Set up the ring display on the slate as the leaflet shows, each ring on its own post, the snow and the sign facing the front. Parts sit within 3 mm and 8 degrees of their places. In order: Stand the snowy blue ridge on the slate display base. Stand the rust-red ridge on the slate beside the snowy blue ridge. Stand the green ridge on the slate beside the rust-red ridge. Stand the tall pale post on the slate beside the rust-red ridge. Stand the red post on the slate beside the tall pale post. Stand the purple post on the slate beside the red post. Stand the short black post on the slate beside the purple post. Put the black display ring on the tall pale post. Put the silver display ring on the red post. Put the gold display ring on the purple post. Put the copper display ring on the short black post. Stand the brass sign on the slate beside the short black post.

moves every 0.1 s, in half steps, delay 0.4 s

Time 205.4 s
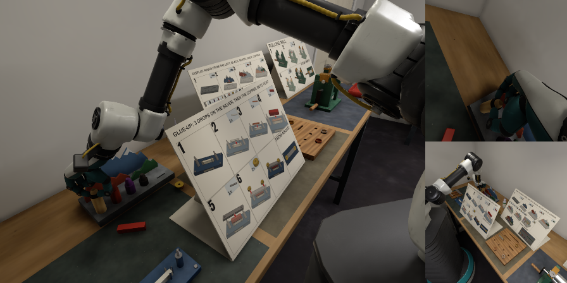C531 R425599353502600501401502510012t517525607i518561609m506545566r490542558l478541553e503493371

R502494498l500500502
R502488498m500500503r500500502l500500502
R502480498r500500502
R502472498m500500501
R502468498r500500502
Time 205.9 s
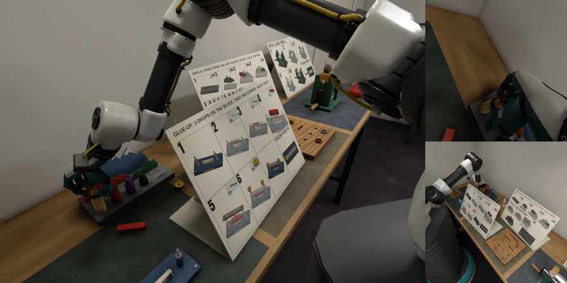C531 R425599353502600501401502510017t517524606i517569608m506544572r490542561l479539558e503493371

R502466498
R502474498500500498500
R502484498r500499501
hold
Rr500499501
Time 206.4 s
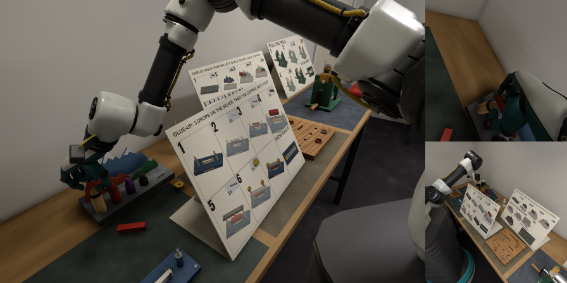C531 R425593353502600501401502510016t517525606i517569608m506544574r490542564l478540559e505490372

hold
R502494498
R504478499
R504458503t500498500i500502500
R508436512499504504500
R510422522497508505500
